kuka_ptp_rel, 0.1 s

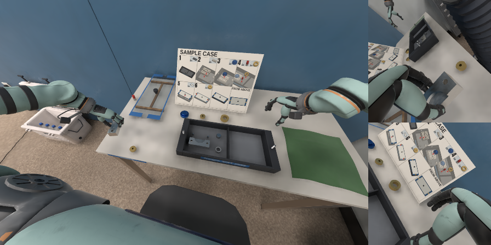R joints 108 81 -111 119 -124 44 -136, 490 -232 1024, 0 0 -100, 94 33 0, 62, tips 13 2 105, 18 76 105, 4 76 105. L joints 23 105 -46 106 158 -58 -73, 348 417 946, 0 1 -100, -29 96 1, 32, tips 13 -16 105, 18 -60 106, 3 -61 106. Torso joints 280. Base. Head 14 49. Camera 113 20 1399, 57 16 -80, 25 -97 -2

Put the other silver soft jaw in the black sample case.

R: GRIP(61.9)
L: PTP_REL {A1 0.44, A2 0.42, A3 0.41, A4 2.52, A5 -2.08, A6 3.57, A7 3.63}
L: GRIP(17.0)
